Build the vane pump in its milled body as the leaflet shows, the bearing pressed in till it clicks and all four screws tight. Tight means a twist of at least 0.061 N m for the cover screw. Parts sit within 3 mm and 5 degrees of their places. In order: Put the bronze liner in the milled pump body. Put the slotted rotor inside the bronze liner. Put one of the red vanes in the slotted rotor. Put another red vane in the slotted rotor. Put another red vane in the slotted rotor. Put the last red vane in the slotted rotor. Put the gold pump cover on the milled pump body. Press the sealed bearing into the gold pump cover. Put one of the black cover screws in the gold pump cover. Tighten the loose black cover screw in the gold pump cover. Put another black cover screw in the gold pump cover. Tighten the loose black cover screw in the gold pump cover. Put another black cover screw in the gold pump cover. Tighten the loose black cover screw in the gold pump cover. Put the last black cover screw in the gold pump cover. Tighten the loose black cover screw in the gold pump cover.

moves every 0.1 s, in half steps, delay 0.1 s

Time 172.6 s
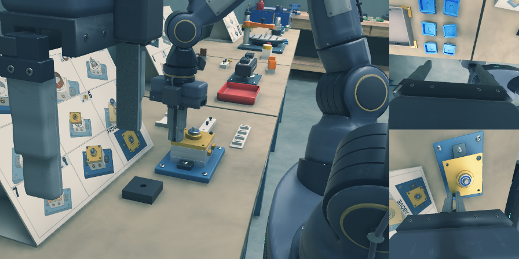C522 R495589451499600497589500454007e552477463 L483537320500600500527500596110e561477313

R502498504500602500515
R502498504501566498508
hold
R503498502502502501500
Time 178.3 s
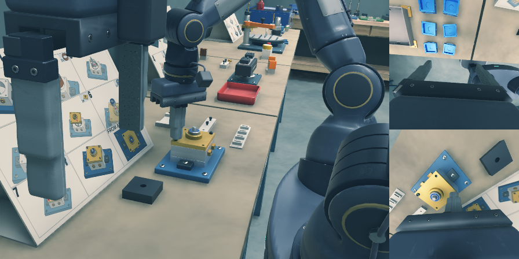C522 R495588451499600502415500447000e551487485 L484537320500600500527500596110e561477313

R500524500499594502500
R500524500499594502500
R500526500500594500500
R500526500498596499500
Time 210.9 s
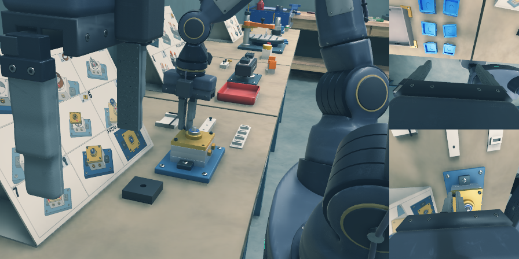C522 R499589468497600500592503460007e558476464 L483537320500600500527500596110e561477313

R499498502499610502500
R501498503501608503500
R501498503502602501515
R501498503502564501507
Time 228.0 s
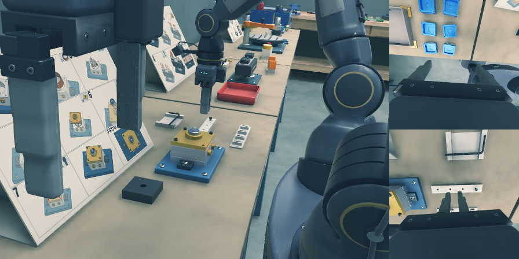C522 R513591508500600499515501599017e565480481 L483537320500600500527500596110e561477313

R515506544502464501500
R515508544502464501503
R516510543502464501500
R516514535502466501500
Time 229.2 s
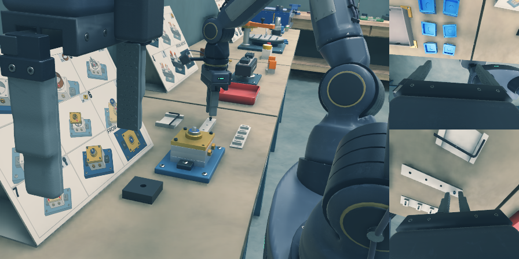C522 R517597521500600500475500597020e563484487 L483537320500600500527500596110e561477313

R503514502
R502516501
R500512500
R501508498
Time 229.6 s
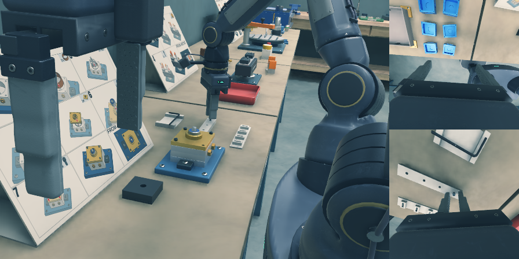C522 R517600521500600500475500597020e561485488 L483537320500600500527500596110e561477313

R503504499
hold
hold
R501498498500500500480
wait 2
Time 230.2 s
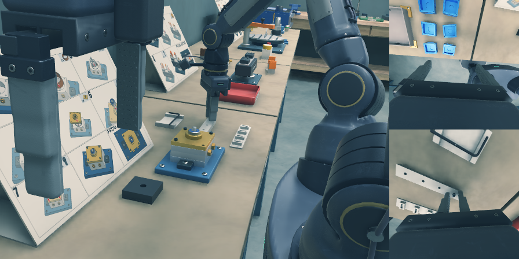C522 R517600521500600500475500597020e561486489 L483537320500600500527500596110e561477313

hold
hold
hold
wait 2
R502488501
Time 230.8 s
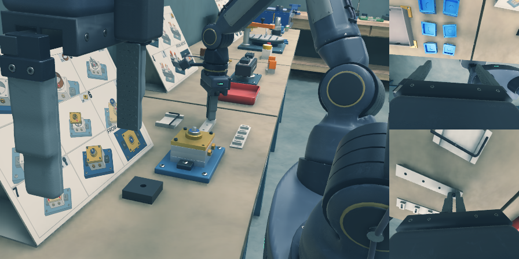C522 R517600521500600500475500597007e561486489 L483537320500600500527500596110e561477313

R502474501
R500464496500496500500
R499458490500494500500
R498452476500490500500
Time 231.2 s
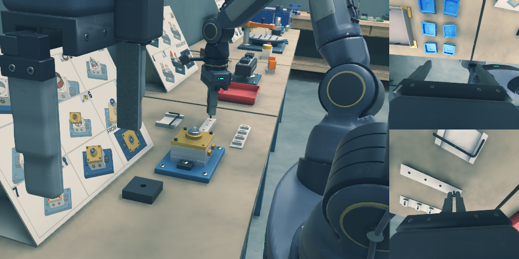C522 R517596521500600500474500597007e563484487 L483537320500600500527500596110e561477313

R495450455500488500500
R494462429500486500500
R491474408500484500500
R492484401500482500500
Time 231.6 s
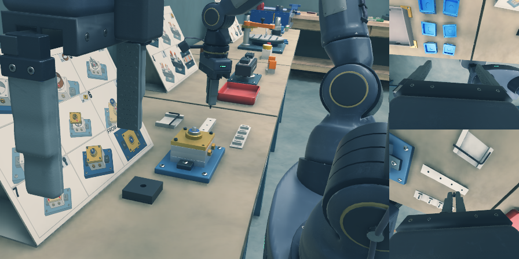C522 R516586511500600500466500594007e570479481 L483537320500600500527500596110e561477313

R492488401500482500500
R492488401498482499500
R493486400498482499500
R490484405497482501500
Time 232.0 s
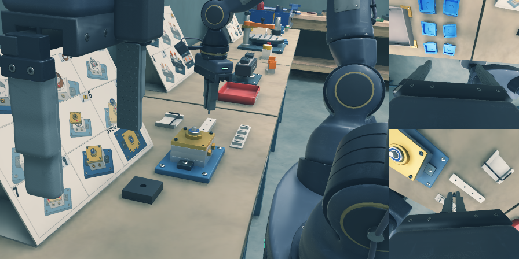C522 R514583487500600500451500587007e575476476 L483537320500600500527500596110e561477313

R488482408499482502500
R490482405500482500500
R495484401498484499500
R494486403498484499500
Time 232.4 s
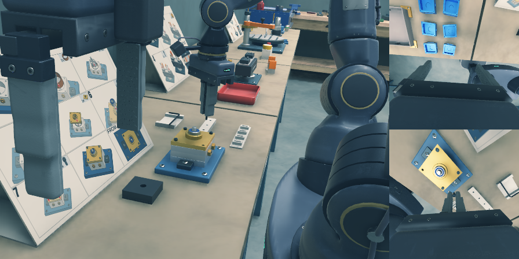C522 R511580469500600501441499581007e575476474 L483537320500600500527500596110e561477313

R493490411498484499500
R494504433499486502500
R496518457499490502500
R501524479
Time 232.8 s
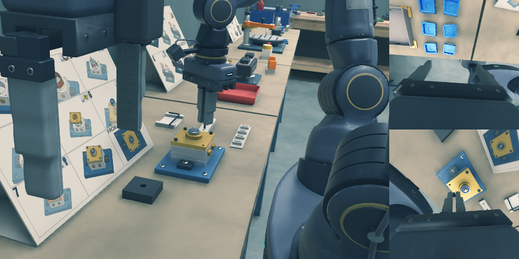C522 R510578450500600500432500574007e570475472 L483537320500600500527500596110e561477313

R502522492498496499500
R503512499
hold
hold
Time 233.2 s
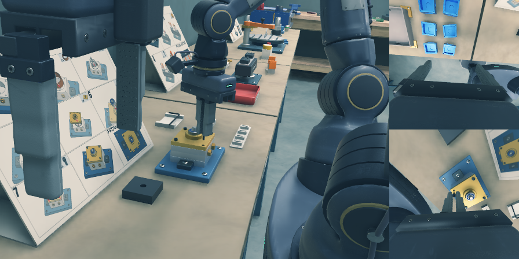C522 R510583447501600500430501571007e566476471 L483537320500600500527500596110e561477313

hold
R502502501502500501500
R503506499503500499500
R503508499504500498500
R502510501
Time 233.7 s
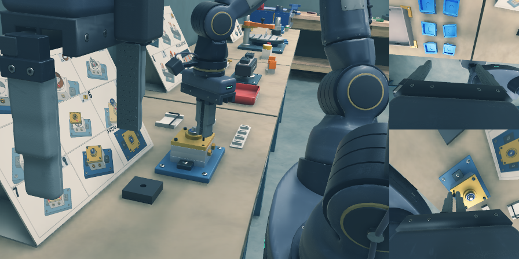C522 R510583447501600501430500571007e565476471 L483537320500600500527500596110e561477313

R502510501
R502508501
R503508499
R503510499
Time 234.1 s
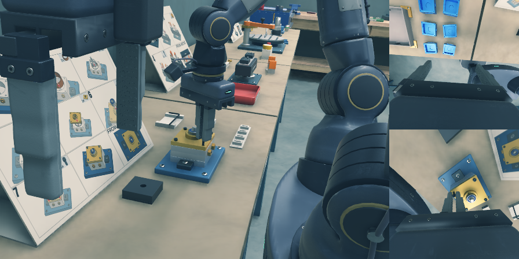C522 R510586447502600502430500571007e563476471 L483537320500600500527500596110e561477313

R501510498
R500510500
R502508501
R502500501
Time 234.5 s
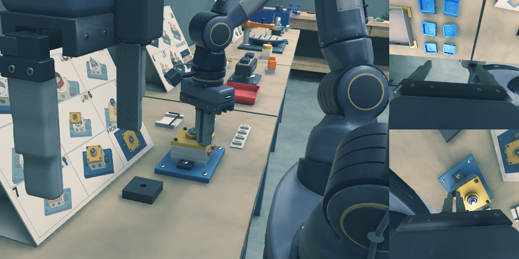C522 R510588447502600502430500571007e561477471 L483537320500600500527500596110e561477313

hold
hold
hold
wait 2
R500500500500542500500
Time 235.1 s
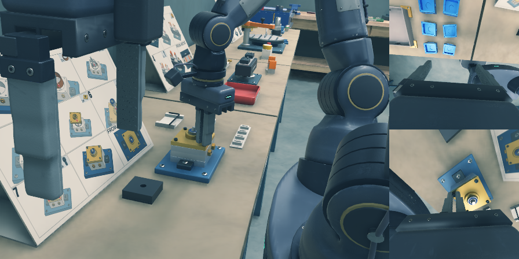C522 R510588447502600502430500571007e561477471 L483537320500600500527500596110e561477313

R502500501500586500500
R500500500500600500500
R500500500500600500500
R500500500499600502500
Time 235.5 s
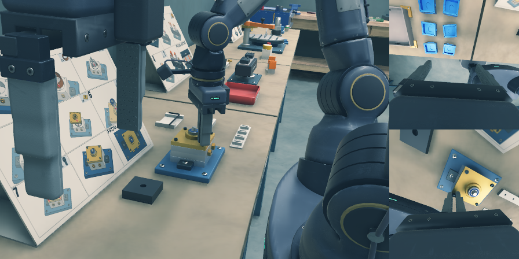C522 R510588447503600501482500598007e561476469 L483537320500600500527500596110e561477313

R501500498499600502500
R500500500500602500500
R500500500500600500500
R500500500502600501500
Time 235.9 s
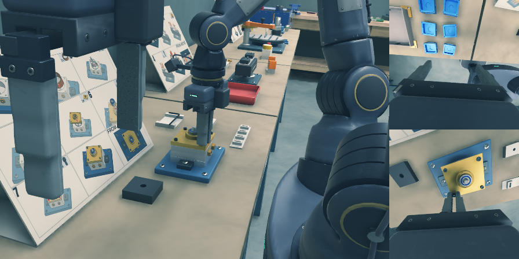C522 R510588447502600499555500583007e562475466 L483537320500600500527500596110e561477313

R500500500502602501500
R500500500500600500500
R498500499499600502500
R498500499499598502500
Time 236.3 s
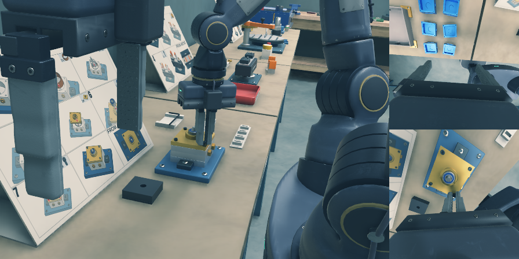C522 R510588447501600498598499521007e563474463 L483537320500600500527500596110e561477313

R498498499500598500500
R498498499502600501500
R500498500501600503500
R500500500499600502500
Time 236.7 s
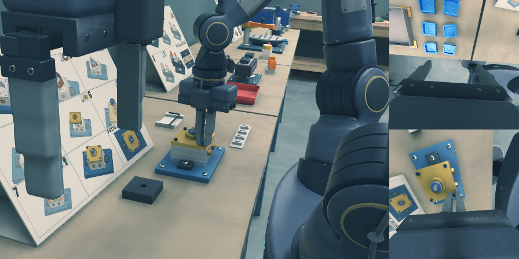C522 R510588447499600498581500441007e564473458 L483537320500600500527500596110e561477313

R500500500499594502514
R499498502502556501507
R500498500500520500500
hold
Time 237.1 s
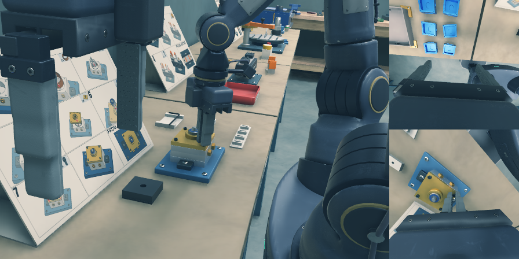C522 R510588447498600499547500412009e564472455 L483537320500600500527500596110e561477313

R502500501500500500500
hold
hold
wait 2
R502500501500454500500
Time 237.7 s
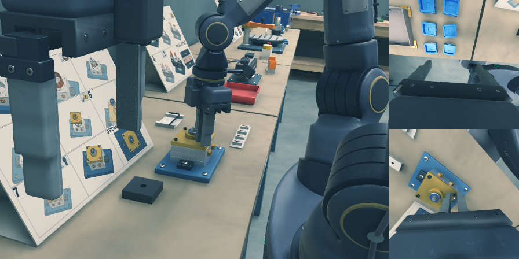C522 R509588447498600499547500411014e564472455 L483537320500600500527500596110e561477313

R502500501500408500500
R503500499500392500500
R503500499500390500500
R502500501499392502500
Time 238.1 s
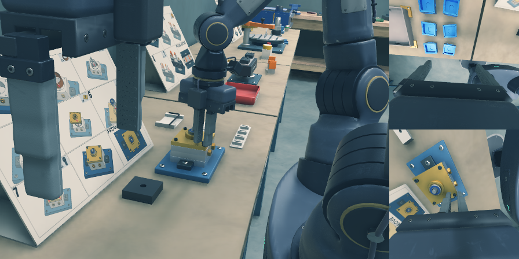C522 R509588447499600498586500449014e563473458 L483537320500600500527500596110e561477313

R502500501499392502500
R504500500500392500500
R503500499500392500500
R503500499500392500500
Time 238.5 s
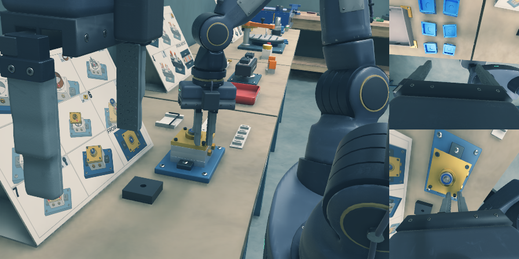C522 R509588447500600498596500528014e563474463 L483537320500600500527500596110e561477313

R502498501500394500500
R502498501500392500500
R503500502500392500500
R503500502500392500500
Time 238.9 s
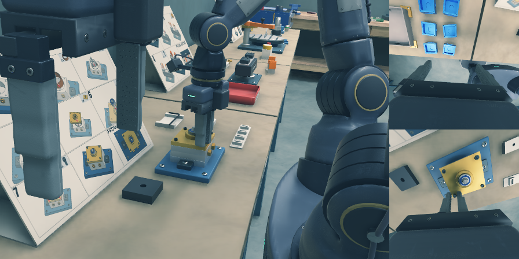C522 R509588447502600499544500590014e562475466 L483537320500600500527500596110e561477313

R502500501500390500500
R502500501500390500500
R502500501500390500500
R502498501500392500500
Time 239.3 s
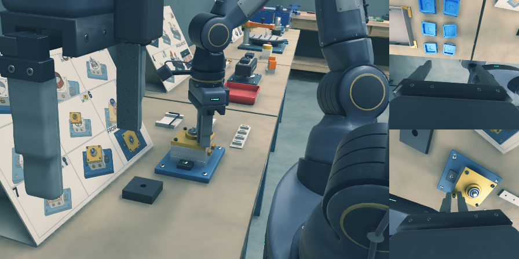C522 R510588447502600501455500589014e561477470 L483537320500600500527500596110e561477313

R502498501500390500500
R502500501500392500500
R502500501500392500500
R503498499500394500500
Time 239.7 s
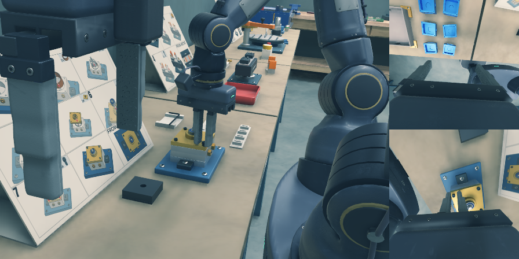C522 R510588447501600502407500536014e561478473 L483537320500600500527500596110e561477313

R503496499499392502500
R502498501499392502500
R502498501500392500500
R500498500500392500500
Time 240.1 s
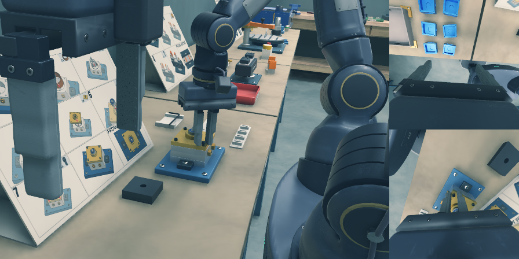C522 R510588447499600502410500457014e562479476 L483537320500600500527500596110e561477313

R500498500500392500500
R503500499500390500500
R503500499499392502486
R503500499499392502500
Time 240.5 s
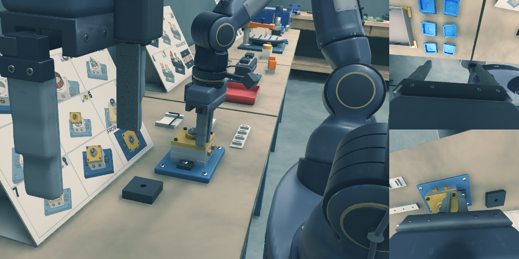C522 R509588447498600501471500404014e562480479 L483537320500600500527500596110e561477313

R503500499500406500500
R502500501500482500500
R502500501500566500500
R503502502500604500500
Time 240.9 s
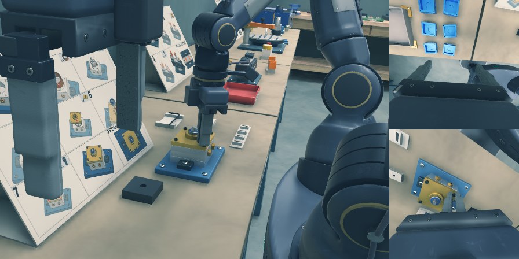C522 R509588447498600499517500401007e562481481 L483537320500600500527500596110e561477313

R503502502500612500500
R502502501500610500500
R502502501500610500500
R502500501500610500500
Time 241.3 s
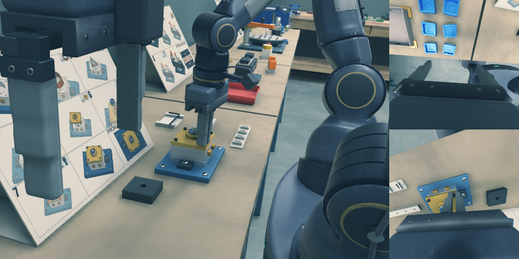C522 R510588447498600501448500415007e562480478 L483537320500600500527500596110e561477313

R502500501500610500500
R502500501500610500500
R502500501500608500500
R502500501500608500500
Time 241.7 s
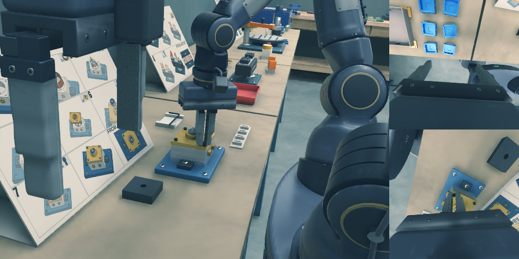C522 R510588447500600502400500492007e561478474 L483537320500600500527500596110e561477313

R502502501500608500500
R501502498500606500500
R501502498500608500500
R500502500500610500500
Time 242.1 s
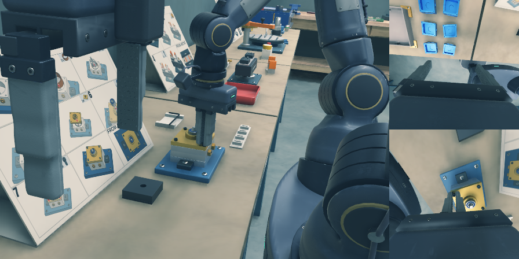C522 R510588447501600502419500559007e561477472 L483537320500600500527500596110e561477313

R500502500500610500500
R500502500500608500500
R498500499500610500500
R499500502502610501500
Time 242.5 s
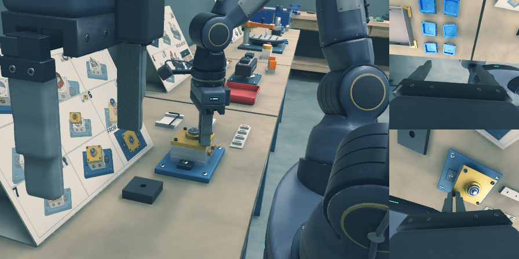C522 R510588447503600500489500599007e561476469 L483537320500600500527500596110e561477313

R499500502502606501500
R497502501501608503500
R496502502501610503500
R496502502500610500500
